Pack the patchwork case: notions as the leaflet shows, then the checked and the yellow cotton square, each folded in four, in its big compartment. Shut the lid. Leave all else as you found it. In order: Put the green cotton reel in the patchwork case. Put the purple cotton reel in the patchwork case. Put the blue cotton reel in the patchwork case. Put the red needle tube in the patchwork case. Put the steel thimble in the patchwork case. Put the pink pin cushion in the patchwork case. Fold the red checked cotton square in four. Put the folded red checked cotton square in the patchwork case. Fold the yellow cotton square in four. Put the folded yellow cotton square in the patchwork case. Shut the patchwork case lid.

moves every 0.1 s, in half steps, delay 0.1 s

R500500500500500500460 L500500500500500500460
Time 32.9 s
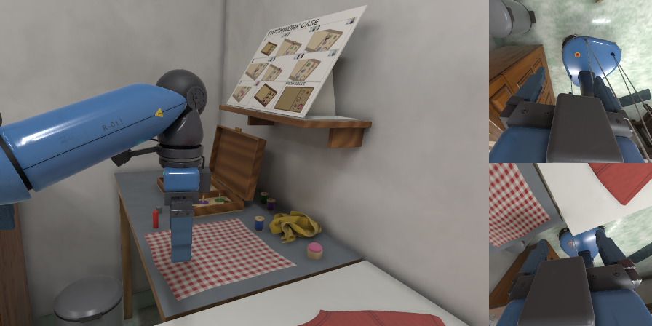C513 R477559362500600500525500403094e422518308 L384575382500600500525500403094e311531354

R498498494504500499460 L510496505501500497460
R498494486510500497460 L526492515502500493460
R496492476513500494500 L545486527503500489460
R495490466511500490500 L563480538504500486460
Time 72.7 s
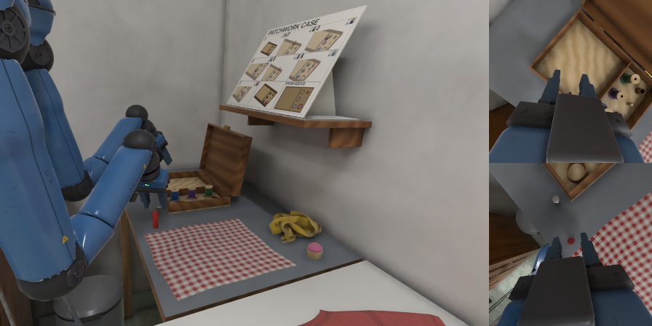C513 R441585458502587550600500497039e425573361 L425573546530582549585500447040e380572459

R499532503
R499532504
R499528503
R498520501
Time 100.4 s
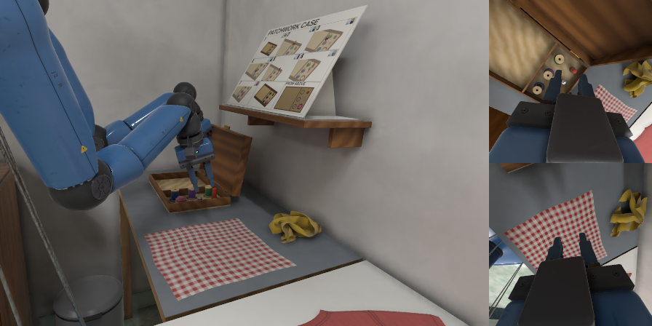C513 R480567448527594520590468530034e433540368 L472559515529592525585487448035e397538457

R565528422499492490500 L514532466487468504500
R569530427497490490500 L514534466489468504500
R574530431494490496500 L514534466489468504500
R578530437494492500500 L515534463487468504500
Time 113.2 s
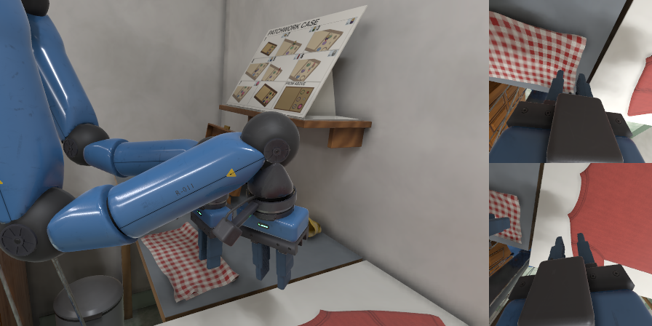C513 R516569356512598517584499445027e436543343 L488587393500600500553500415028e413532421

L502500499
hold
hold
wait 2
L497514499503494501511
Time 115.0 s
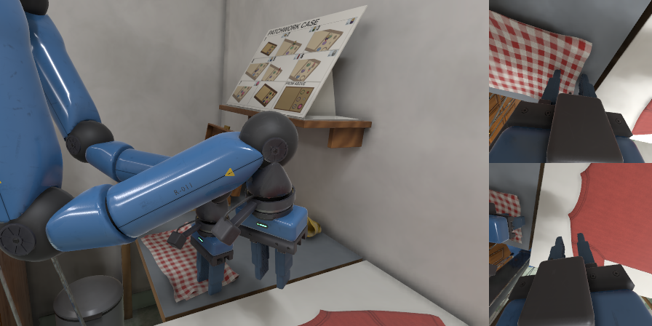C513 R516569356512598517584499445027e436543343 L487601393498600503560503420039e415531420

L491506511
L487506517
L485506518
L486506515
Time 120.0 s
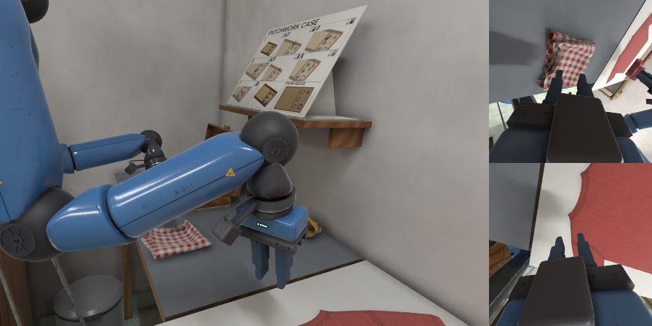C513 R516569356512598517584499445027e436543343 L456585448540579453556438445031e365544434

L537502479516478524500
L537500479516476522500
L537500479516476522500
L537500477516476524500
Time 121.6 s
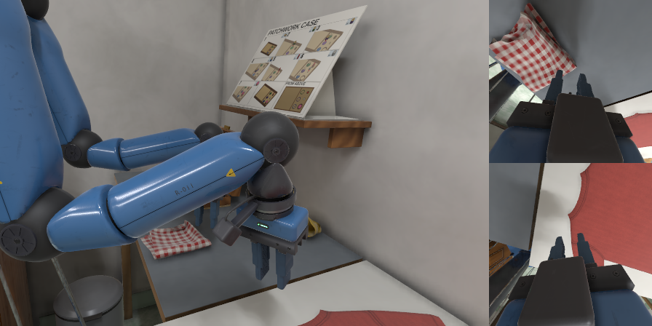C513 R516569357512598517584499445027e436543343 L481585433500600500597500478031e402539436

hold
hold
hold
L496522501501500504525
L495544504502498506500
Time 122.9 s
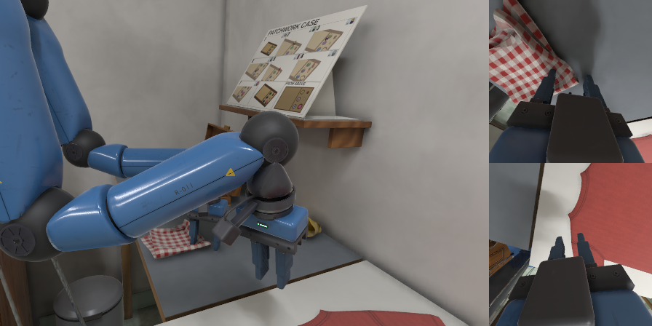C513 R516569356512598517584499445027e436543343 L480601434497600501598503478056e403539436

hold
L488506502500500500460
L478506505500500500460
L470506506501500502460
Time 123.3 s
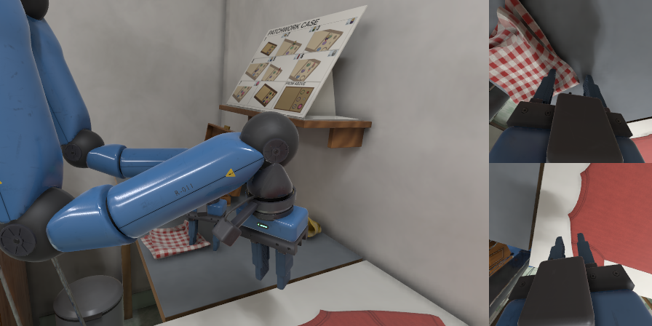C513 R516569356512598517584499445027e436543343 L479601434497600501598503478055e400539436

L470506506
L477506506500500500460
L484506503500500500490
L492508502500500500491
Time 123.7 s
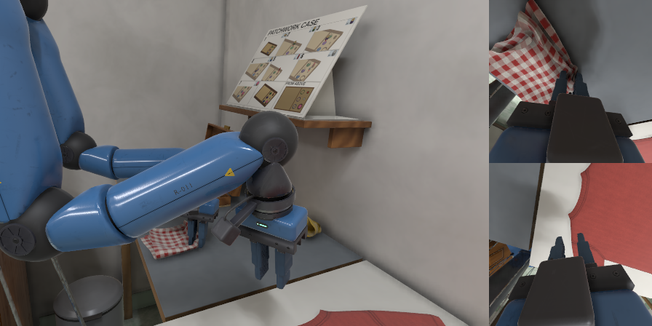C513 R516569356512598517584499445027e436543343 L474601435497600501598503478016e396541436

L494508502500500500492
L494508502498500501492
L496508501499500503490
L494508502501500502490
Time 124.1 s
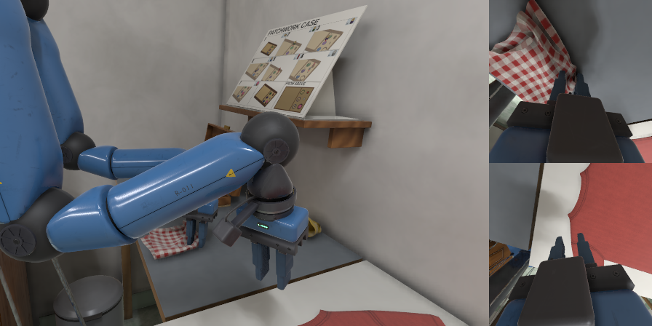C513 R516569356512598517584499445027e436543343 L474601435496600501598504478011e396541437

L498508501500500500494
hold
L498508501500500500494
L498508501
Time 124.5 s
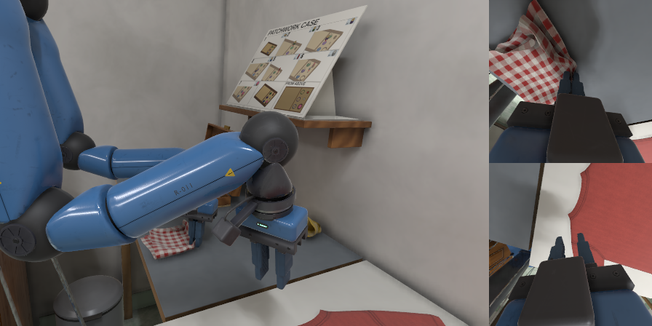C513 R516569356512598517584499445027e436543343 L474601435497600501598503478005e396541436

hold
hold
L498498501
L496486501500500500490
L494468502501500496500
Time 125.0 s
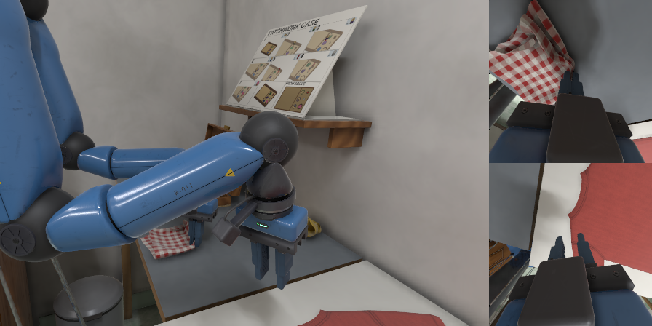C513 R516569356512598517584499445027e436543343 L474600435497600501597503478003e395541436

L490454503502500493500
L486442502501500491500
L487432504502502487500
L487430513503506484500
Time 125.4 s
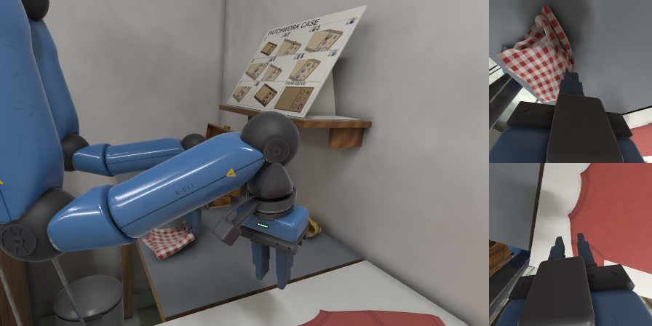C513 R516569356512598517584499445027e436543343 L471589436503600502597497478003e389542437

L490430522505510484500
L497430535505516484500
L502430546508522485500
L506434551510526484500
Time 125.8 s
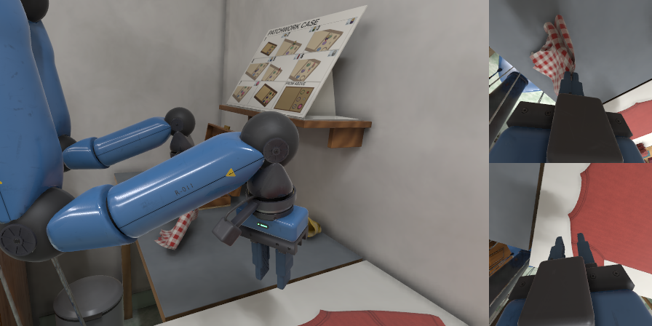C513 R516569356512598517584499445027e436543343 L470573442517598504593486468003e385543438

L510436556511528484500
L509438558512528486500
L510438558514528485500
L510440558514528485500
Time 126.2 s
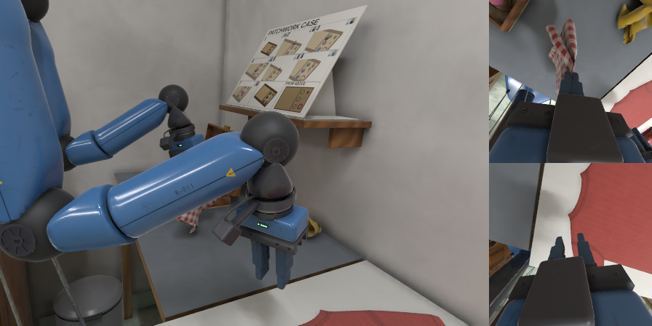C513 R516569356512598517584499445027e436543343 L472559454530595508582479447003e386543440

L510440558515528487500
L510442556517526486500
L509446552515524487500
L508456544513520489500
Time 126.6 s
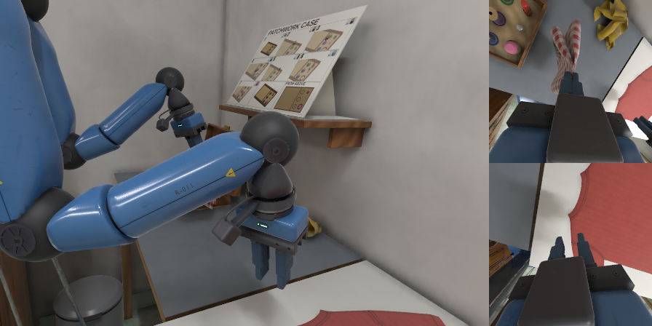C513 R516569356512598517584499445027e436543343 L474546467542590511566478429003e390542443

L506466532511514490500
L504480518508508491500
L501490508504504494500
hold
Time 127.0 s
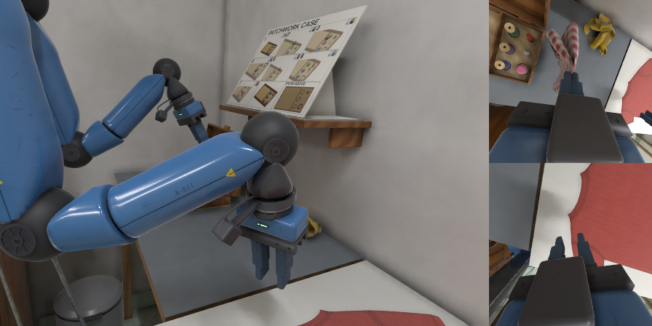C513 R516569357512598517584499445027e436543343 L475539473549586513558479421003e390542445

L500500500499500498500
hold
hold
hold
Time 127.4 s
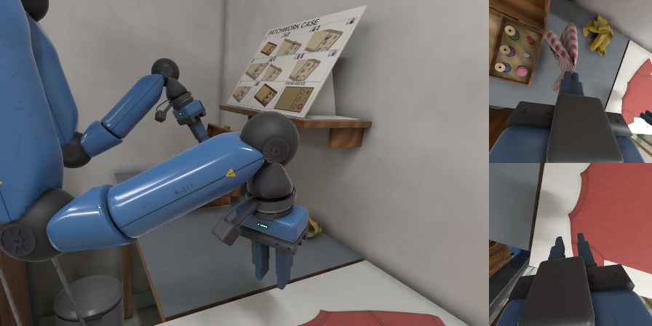C513 R516569356512598517584499445027e436543343 L475539473550586513557478421003e390542445

hold
hold
hold
R490490516504502494500 L494498515510506499500
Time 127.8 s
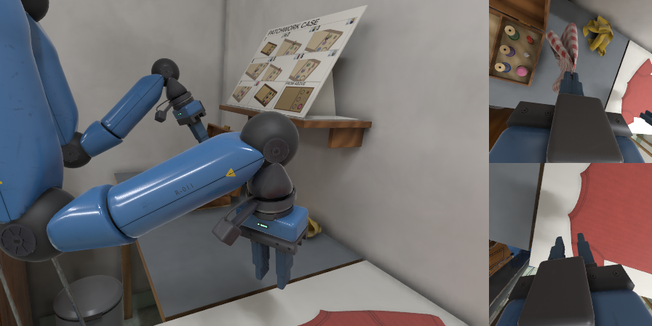C513 R516569356512598517584499445027e436543343 L475539473550586513557478421003e390542445

R482480535511504488500 L487498532521512499500
R475470552517504486500 L478498549525514505500
R468462563519506487500 L472498564526518508500
R464460571519508487500 L471498571526518515500
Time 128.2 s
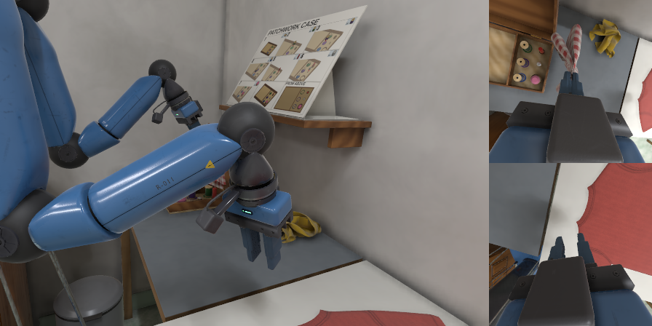C513 R511563367522594527581498442027e427544343 L471539484549584522548495412003e388542445

R465460573521508487500 L471498573525518519500
R471464564520508489500 L473498572523518520500
R475470552516506491500 L471500573520516523500
R481478538510504492500 L470498575518516523500
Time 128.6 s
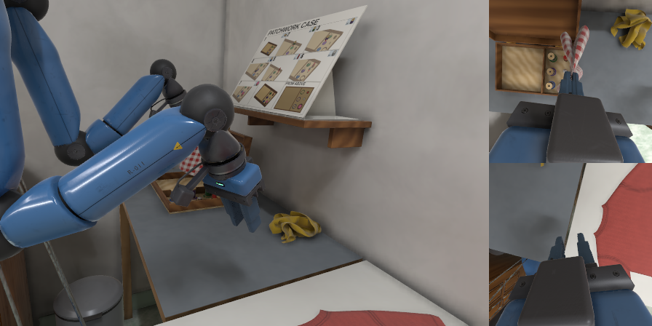C513 R504555381532587538577499437027e419544341 L464539500540587530535517408003e391541450

R488486523507502496500 L469498578516516524500
R496492512506500498500 L472498583514516523500
R497498505 L474502588512516523500
L475506590509516522500
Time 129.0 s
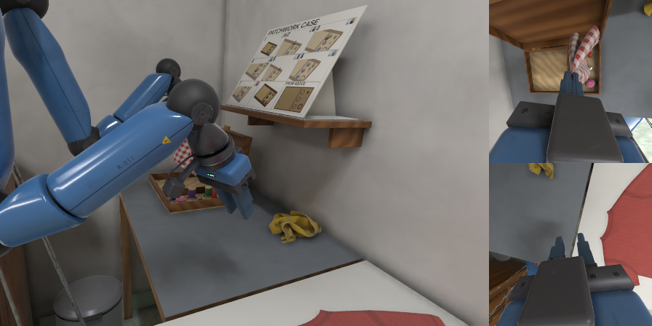C513 R502553385534585541577500436027e417544341 L458539519528589535518531407003e395538458

L476508594507516521500
L481512595505516522500
L482514594504516520500
L487516595504516518500
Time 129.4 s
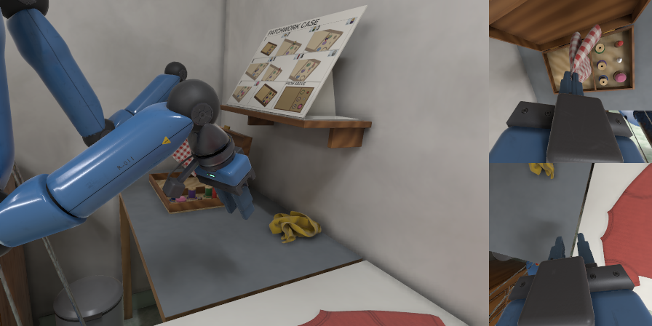C513 R502553385534585541577500436027e417544341 L453541540518592535501536407003e399533470

L489518594501518516500
L489518594499518515500
L489518596496518512500
L488520592493518511500
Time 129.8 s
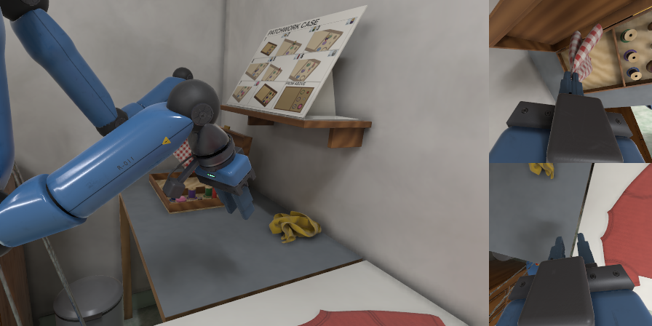C513 R502553385534585541577500436027e417544341 L450546561511594531484533407003e402525483

L488524586494518506500
L488530565495514504500
R500498500 L488536540497510503500
L489544506501506502500
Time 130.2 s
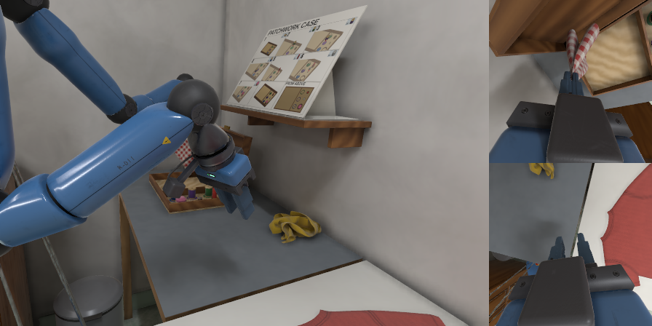C513 R502553385534585541577500436027e417544341 L447553576510596526472527408003e403517494

L489548478503504501500
L487546460505502503500
L486540450505500503500
L484538446506500500500
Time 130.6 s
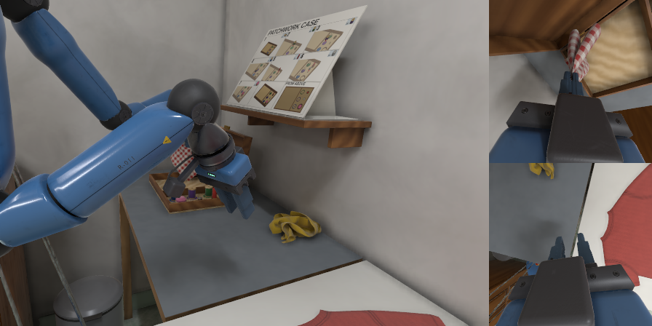C513 R502553385534585541577500436027e417544341 L444563569509596528470530409003e399525485

L482536445508500498500
L482536445510500497500
L483538447511500496500
L486540450513500496500
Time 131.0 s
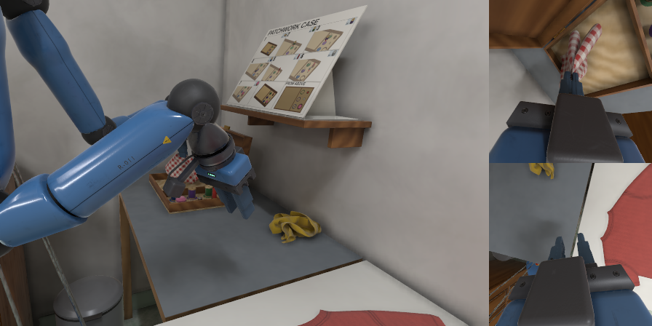C513 R502553385534585541577500436027e417544341 L440571557511593535471537412003e392535470

L486542452517500494500
L486544458519500494500
L488546464520500491500
L490546470520500491500
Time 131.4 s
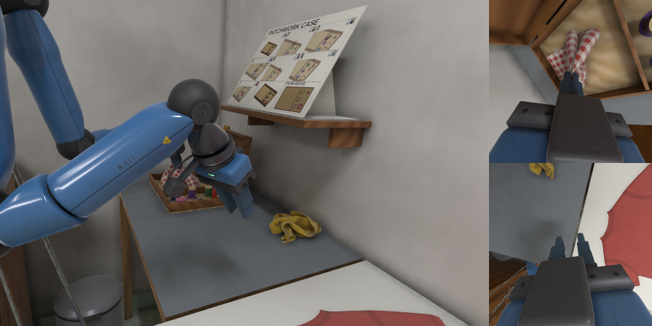C513 R502553385534585541577500436027e417544341 L437581547515586548473550418003e383542454

L491546473521500493500
L493544479520500496500
L494542483517500494500
L496536489513500496500
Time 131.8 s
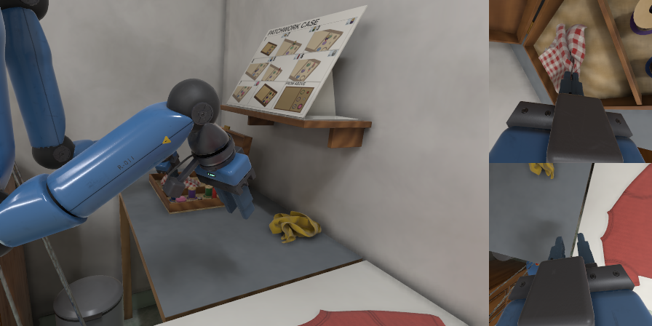C513 R502553385534585541577500436027e417544341 L436591542519578560476563426003e376544444

L498528492510502497500
L499514496506502498500
L499504496502500499500
hold
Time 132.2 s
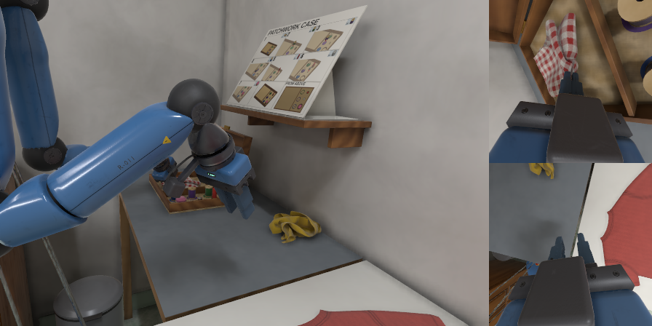C513 R502553385534585541577500436027e417544341 L436595541521574564477567429003e374544441

hold
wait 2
L499500503500500500523
hold
hold
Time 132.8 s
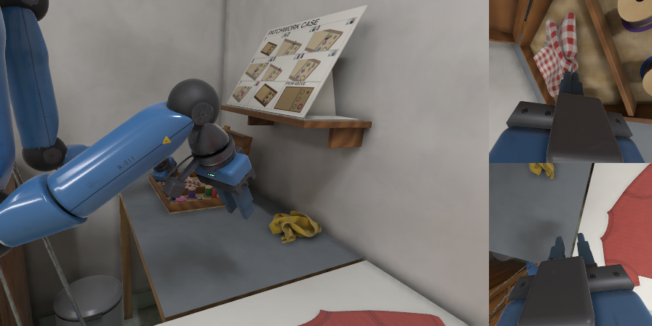C513 R502553385534585541577500436027e417544341 L435595541521574563477567429013e374544441

hold
hold
hold
L498490492
L494472481
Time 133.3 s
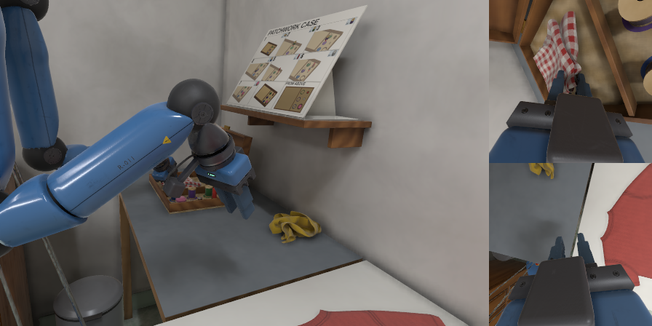C513 R502553385534585541577500436027e417544341 L435595541521574563477567429026e373544441

L491460471
L489454468497498499500
L494458475492494496500
L503472489483488493500
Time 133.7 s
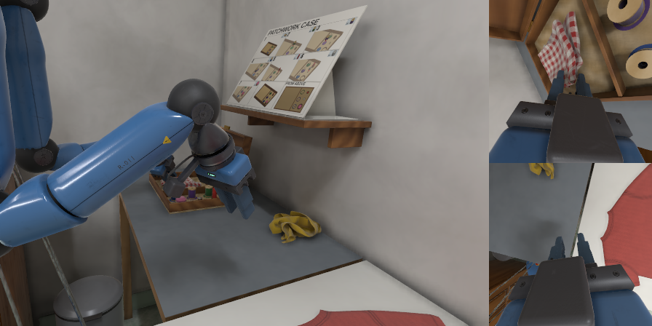C513 R502553385534585541577500436027e417544341 L433585535521575563478566428026e370544437

L510484505477484488500
L514490512475480487500
L515494514475480487500
L515496514475482487500
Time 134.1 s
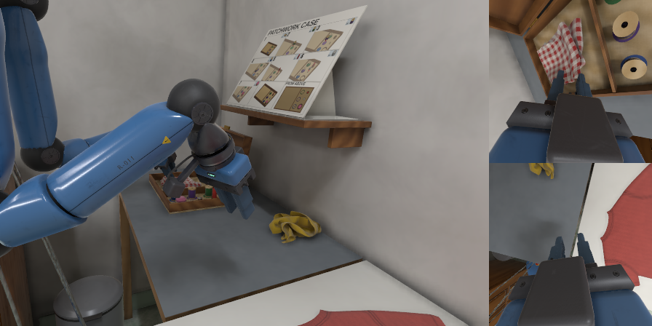C513 R502553385534585541577500436027e417544341 L436582536520583552494554416026e376544444

L515496514473480488500
L515494514472480486500
L515492514474482485500
L515494514475482487500
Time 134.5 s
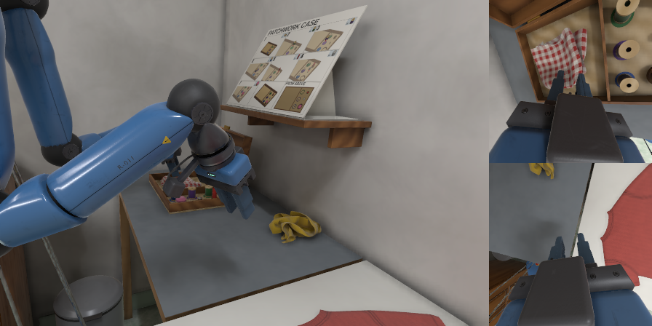C513 R502553385534585541577500436027e417544341 L439581539523590537511535407026e382542453

L515494514475480487500
L515494514475480487500
L514492512475482487500
L514492510477484488500
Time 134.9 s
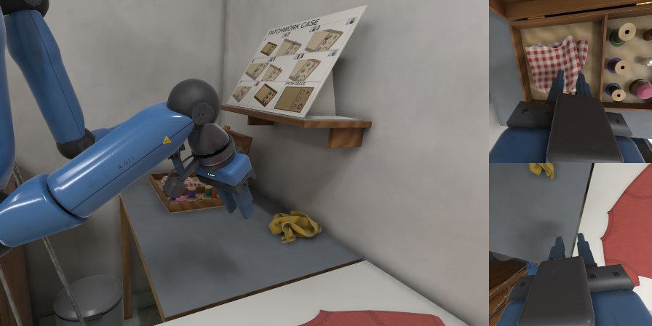C513 R502553385534585541577500436027e417544341 L443580542527593523528515405026e386539463

L511494509482486491500
L508496506487492494500
L504498505492496496500
L503498501497496499500
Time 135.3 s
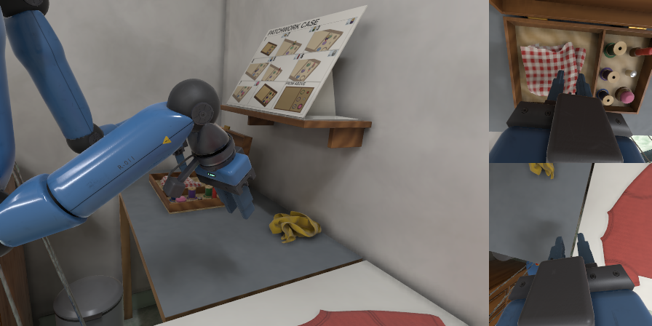C513 R502553385534585541577500436027e417544341 L445579544532594514537501407026e388537467

hold
L500500500500500500500
hold
hold
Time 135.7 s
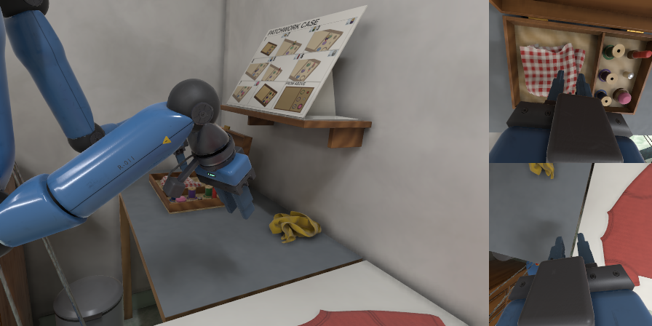C513 R502553385534585541577500436027e417544341 L445579544532594513538500407026e388537468

hold
hold
L508508504498494501510
L516518511497488505500
L525528519496482508500
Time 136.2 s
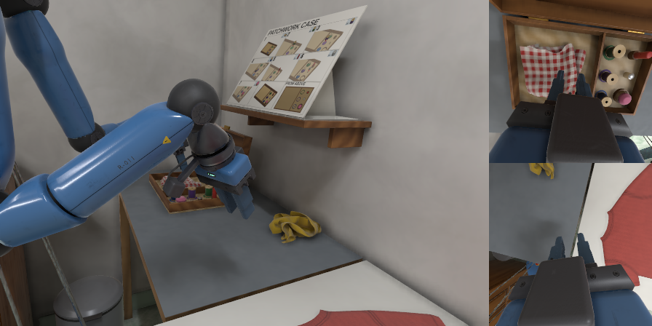C513 R502553385534585541577500436027e417544341 L446580545531594513541500409026e389537469

L532534519494478508500
L529536518494478508500
L524534515496482508500
L516532510499490504500
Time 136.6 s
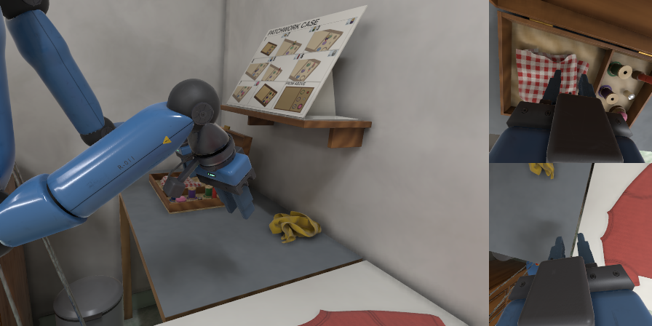C513 R502553385534585541577500436027e417544341 L453588549522597513555499416036e396532475

L506532506501494502500
L503528501
L502522499500500500500
L500512500
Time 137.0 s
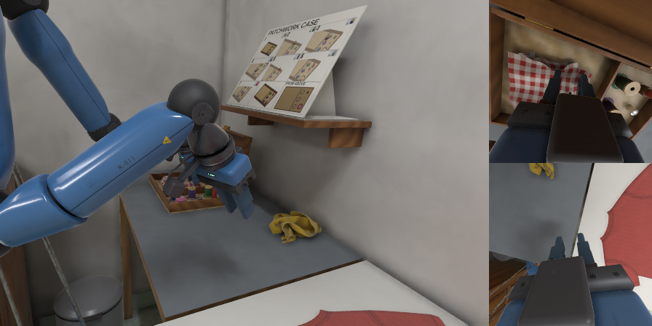C513 R502553385534585541577500436027e417544341 L454595550520597514558500419036e397531476

hold
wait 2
L500498500500500500490
L500500500500500500490
L500500500500500500490
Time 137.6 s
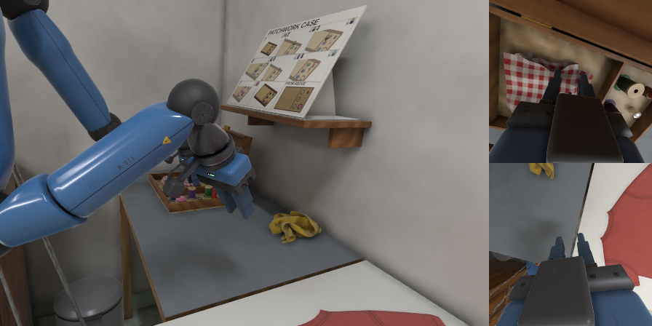C513 R502553385534585541577500436027e417544341 L454596550520597514558500418036e397531476

hold
L500498500500500500490
L500498500500500500490
L500500500500500500490
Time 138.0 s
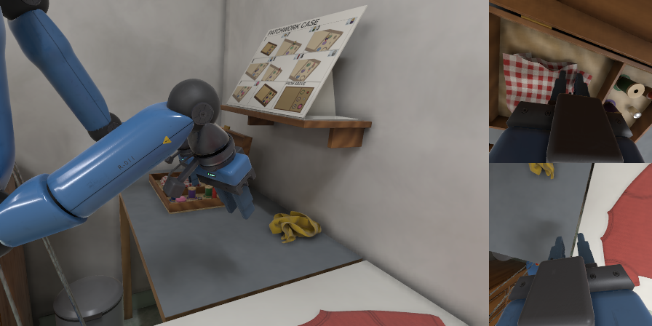C513 R502553385534585541577500436027e417544341 L454596550520597514558500418016e397531476

L500500500500500500492
hold
L500498500500500500495
hold
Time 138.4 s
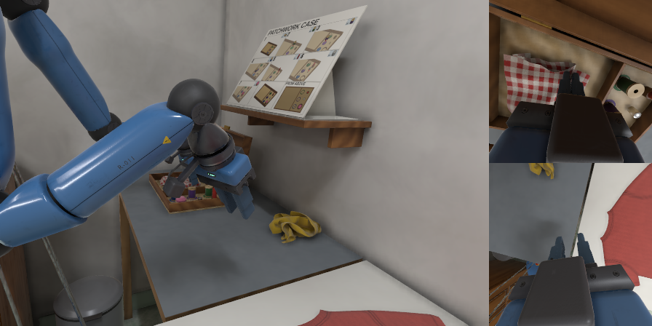C513 R502553385534585541577500436027e417544341 L454596550520597514558500418002e397531476

hold
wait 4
L501496496
L504486488503502501500
L507484483508508506500
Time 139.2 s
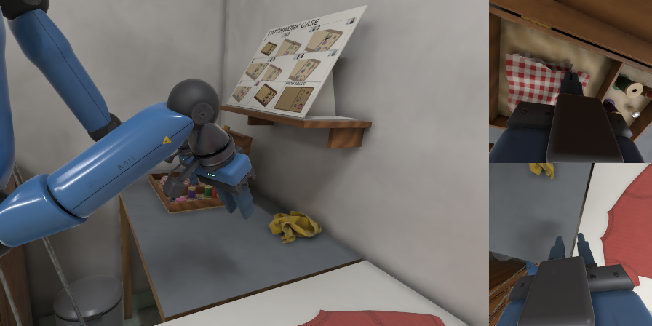C513 R502553385534585541577500436027e417544341 L455594549520597515557501418002e397532475

L506490481516512510500
L508496480520514510500
L508502479521518512500
L507504483519516513500
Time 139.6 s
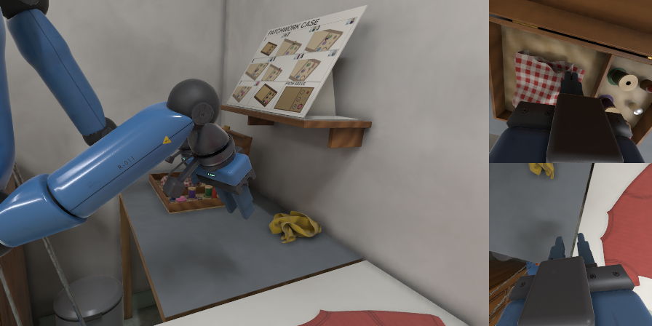C513 R502553385534585541577500436027e417544341 L457593544514596526547517413002e397535468

L504504488513510508500
L502504493506506504500
L501502497
hold
